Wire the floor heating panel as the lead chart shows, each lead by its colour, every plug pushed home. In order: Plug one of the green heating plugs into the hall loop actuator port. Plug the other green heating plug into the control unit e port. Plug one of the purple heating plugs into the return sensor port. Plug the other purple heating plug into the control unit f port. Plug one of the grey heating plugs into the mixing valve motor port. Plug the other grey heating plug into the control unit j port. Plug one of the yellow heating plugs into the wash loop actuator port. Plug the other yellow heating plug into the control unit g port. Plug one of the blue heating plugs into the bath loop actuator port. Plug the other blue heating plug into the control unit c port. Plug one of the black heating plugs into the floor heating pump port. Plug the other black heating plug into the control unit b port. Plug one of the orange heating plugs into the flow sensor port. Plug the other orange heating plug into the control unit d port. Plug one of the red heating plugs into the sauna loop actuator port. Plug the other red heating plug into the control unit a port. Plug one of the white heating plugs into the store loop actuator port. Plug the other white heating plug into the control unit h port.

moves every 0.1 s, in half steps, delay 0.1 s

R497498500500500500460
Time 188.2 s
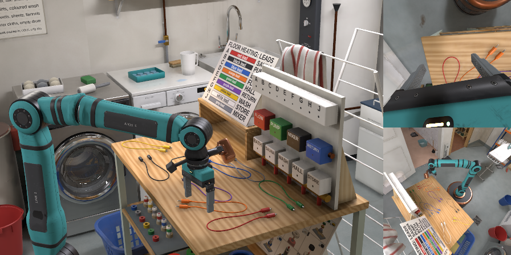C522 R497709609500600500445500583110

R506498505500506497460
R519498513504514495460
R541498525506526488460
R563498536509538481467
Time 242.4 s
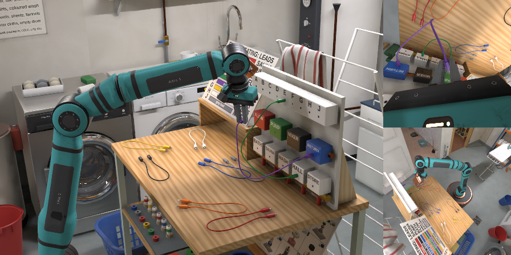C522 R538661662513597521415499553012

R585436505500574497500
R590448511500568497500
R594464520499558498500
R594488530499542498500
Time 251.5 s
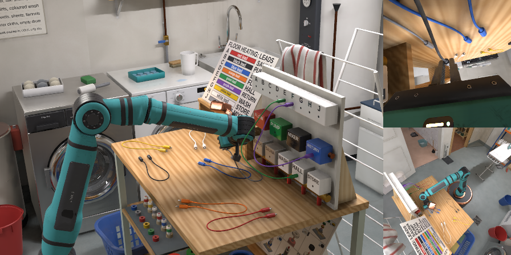C522 R525719739477563574405499470012

R454412509486532505500
R456392497489536505500
R462380486493538508500
R473374470499534508500
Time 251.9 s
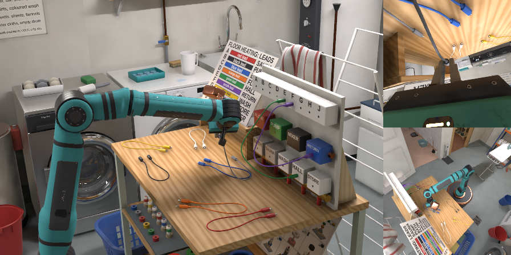C522 R519704740488568572401494489012

R484372457505532506500
R491374444508528504500
R497374435511526505500
R502380432512524503500
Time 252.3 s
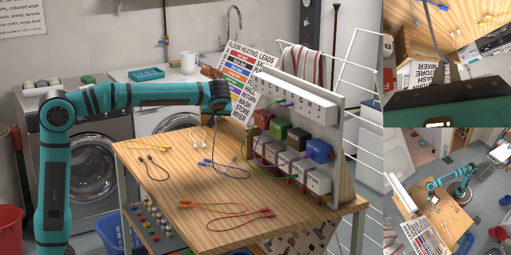C522 R516682732499566575401490507012

R507384435514524502500
R507384438513524501500
R503382446513526501500
R499378451513526501500
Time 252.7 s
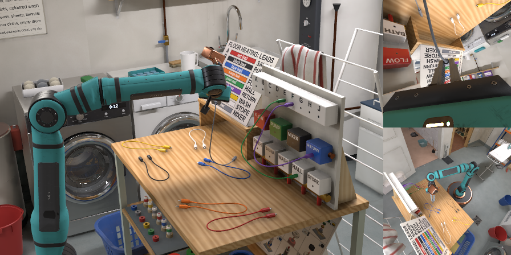C522 R517662721509560579403487521012

R495372456513528501500
R498372464513528501500
R500374470513528501500
R503372480513528501500
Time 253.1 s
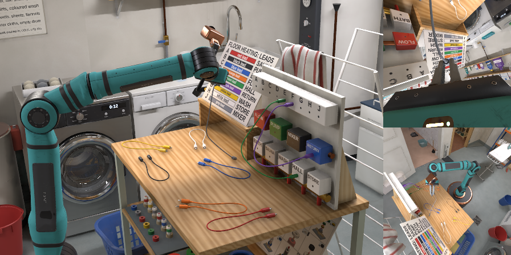C522 R517641713521555581408484535012

R501368487513530501500
R500366493513530501500
R498368497513532501500
R497372500512530499500
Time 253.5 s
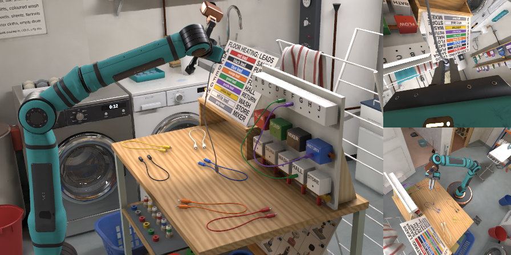C522 R518618711535549580416480550012

R497382502510530500500
R496402501509524499500
R497426500506518498500
R496456498
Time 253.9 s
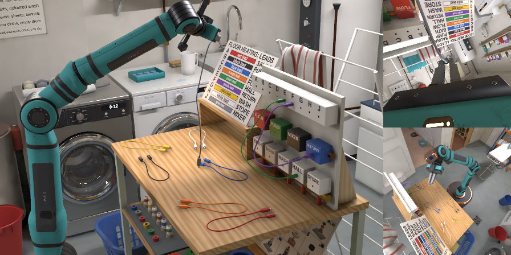C522 R518600711548545576425476562012

R496478498502504499500
hold
hold
hold
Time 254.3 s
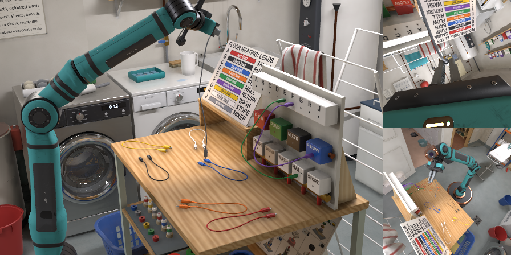C522 R518596711550544575426476563012

hold
hold
hold
hold
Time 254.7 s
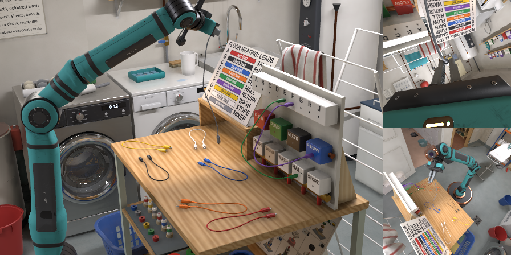C522 R518596711550544575426476563012

hold
hold
hold
hold
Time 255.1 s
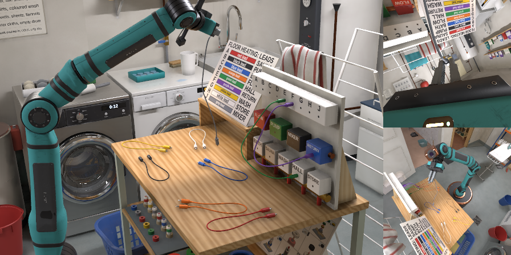C522 R518596711550544575426476563012

hold
hold
hold
hold
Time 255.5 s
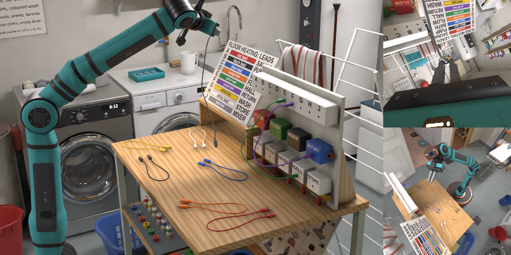C522 R518596711550544575426476563012

hold
hold
hold
hold
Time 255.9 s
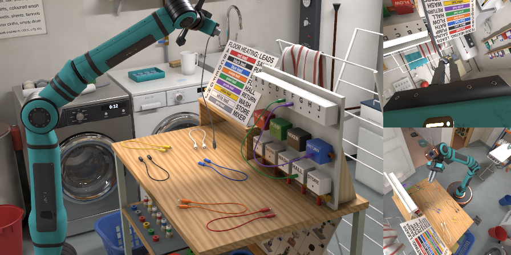C522 R518596711550544575426476563012

hold
hold
hold
hold
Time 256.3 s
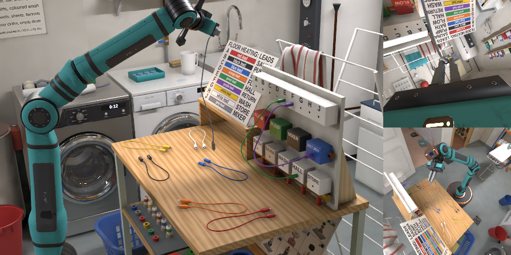C522 R518596711550544575426476563012

hold
hold
hold
hold
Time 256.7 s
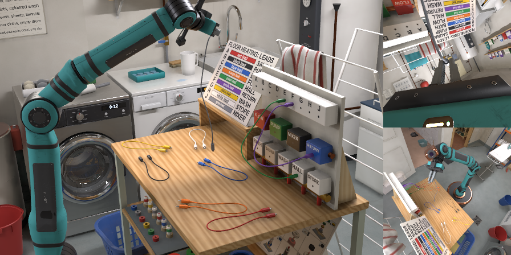C522 R518596711550544575426476563012

hold
hold
hold
hold
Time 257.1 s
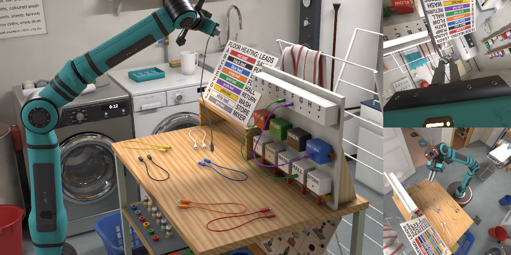C522 R518596711550544575426476563012

hold
hold
hold
hold
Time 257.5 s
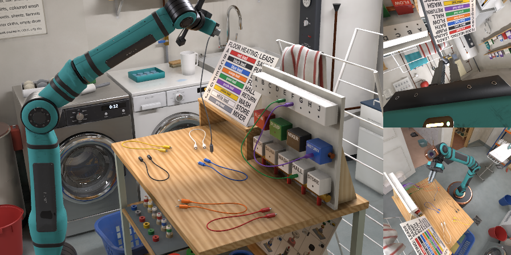C522 R518596711550544575426476563012

hold
hold
hold
hold
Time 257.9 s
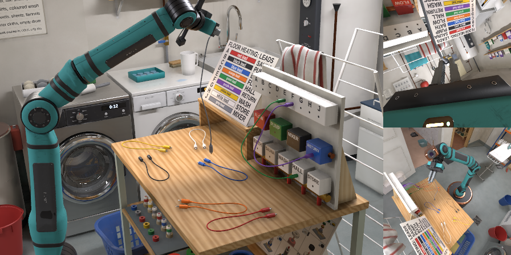C522 R518596711550544575426476563012

hold
hold
hold
hold
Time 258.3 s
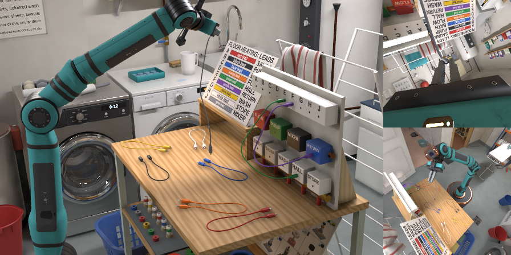C522 R518596711550544575426476563012

hold
hold
hold
hold
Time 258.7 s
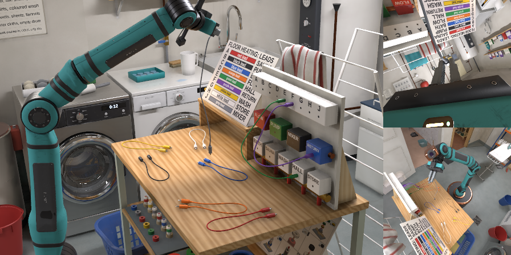C522 R518596711550544575426476563012

hold
hold
hold
hold
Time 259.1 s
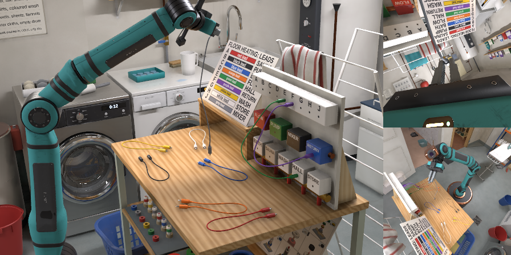C522 R518596711550544575426476563012

hold
hold
hold
hold
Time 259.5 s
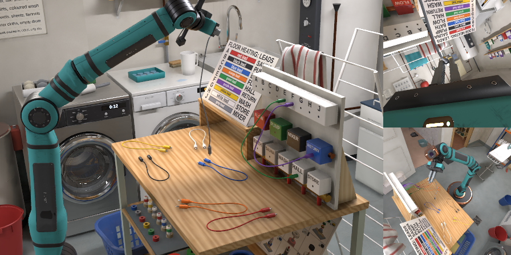C522 R518596711550544575426476563012

hold
hold
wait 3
R492518503504504505500
R488544507508508511500
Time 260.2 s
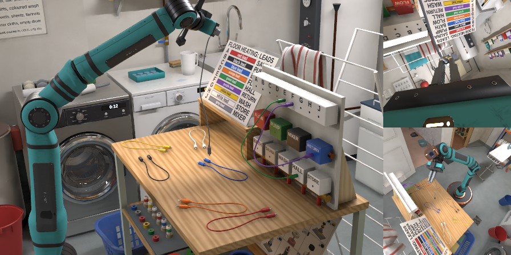C522 R518596711550544575426476563012

R477580509514514519500
R474608504519520526500
R479630488524522529500
R491638467528522532500
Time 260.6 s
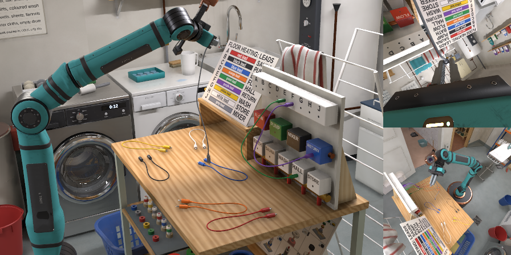C522 R516608712551543575434464566012

R513634441528520532500
R534620421527518530500
R551604401524514527500
R558592390522510523500
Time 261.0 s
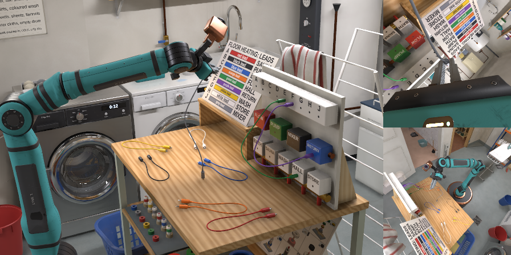C522 R517631704553539575451442565012

R562588385521508522500
R563590387521506522500
R556596390524506522500
R548604393524504522500
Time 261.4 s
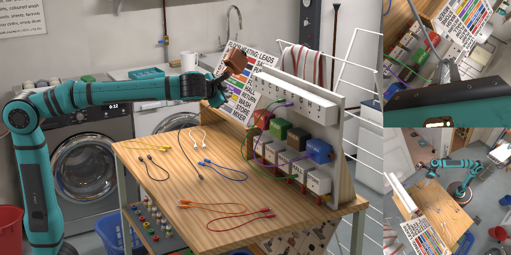C522 R526645687552536578462429559012

R536610397527504523500
R528614403527504523500
R521614410529502523500
R522608422528500522500
